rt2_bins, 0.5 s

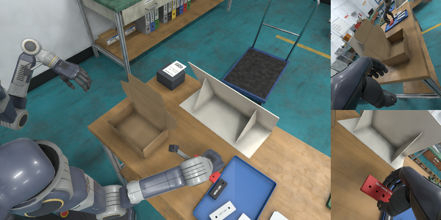R 486 -374 938, 3 0 -100, 100 2 3, 38, tips 15 21 124, 21 73 125, 4 74 126, -12 71 121, -28 70 109. L 359 254 1016, 14 -12 -98, -43 89 -17, 60, tips 15 -9 125, 21 -84 125, 4 -84 126, -12 -85 122, -27 -87 109. Base. Camera 150 -492 1708, 44 43 -79, 69 -72 0

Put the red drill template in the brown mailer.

0 107 203 141 128 129 129 194 129 127 128 128 128 128 128 128 128 128 128 128 128 128 128 128 128 128 128 128 128 96 128 128 128 128 128 128 128 128 128 128 128 128 128 128 128 128 128 128
